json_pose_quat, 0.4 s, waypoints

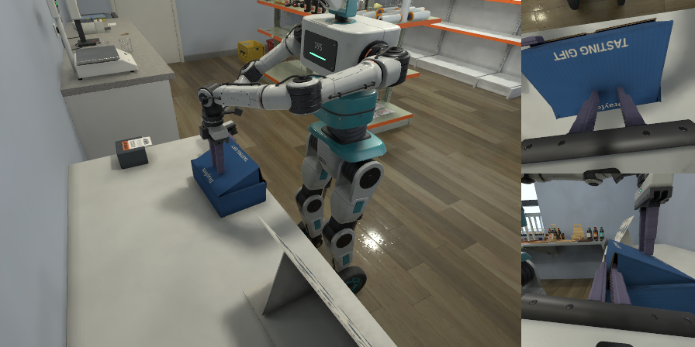R 442 -76 886, -8 100 0, 98 8 -18, 8. L 545 48 903, 0 0 -100, -7 100 0, 40. Base. Camera 761 954 1522, -31 -75 -58, -92 39 -1
{"right": {"position": [0.442, -0.076, 0.886], "rotation": [0.563, -0.524, -0.474, -0.429], "gripper": 0.008}, "left": {"position": [0.545, 0.048, 0.903], "rotation": [0.002, -0.035, 0.999, 0.001], "gripper": 0.040}, "base": [0.000, 0.000, 0.000]}

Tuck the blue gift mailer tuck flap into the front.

{"right": {"position": [0.442, -0.082, 0.885], "rotation": [0.563, -0.525, -0.474, -0.429], "gripper": 0.009}, "left": {"position": [0.546, 0.048, 0.901], "rotation": [0.003, -0.035, 0.999, 0.002]}}
